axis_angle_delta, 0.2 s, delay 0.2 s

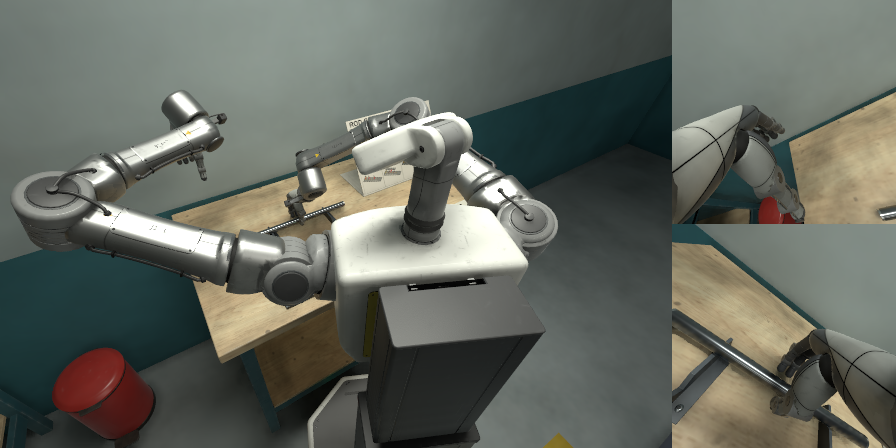R 566 239 40, -1 0 -100, 91 41 -1, 39, tips 14 23 134, 25 78 136, 7 79 136, -12 79 131. L 523 514 300, 0 0 -100, -82 -57 0, 104, tips 9 10 133, 25 -112 135, 6 -113 135, -11 -113 131. Base. Camera -351 194 815, 74 -8 -66, -11 -99 -1

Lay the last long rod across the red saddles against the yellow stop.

right position: 0.0 0.0 -1.7; rotation: 0.20 -0.97 -0.10 0.4; gripper: 3.9; thumb: 0.0 0.1 0.0; index: 0.0 0.0 0.0; middle: 0.0 0.0 -0.1; ring: 0.0 0.0 0.0
left position: 0.0 0.0 0.0; thumb: 0.0 0.0 0.0
base: 0.0 0.0 0.0
